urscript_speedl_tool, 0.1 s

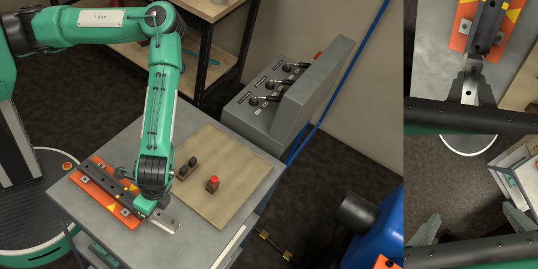R -522 728 445, 0 100 0, 89 0 46, 110. L -39 915 458, 0 100 0, 50 0 87, 23. Camera 990, 8 77 63, 99 -11 0

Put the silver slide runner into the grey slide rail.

speedl(in_tool([0.000, 0.000, 0.000, 0.00, 0.00, 0.00]), a=5) # right
rq_move(0) # right
speedl(in_tool([0.000, 0.000, 0.024, 0.00, 0.00, 0.00]), a=5) # left
rq_move(255) # left
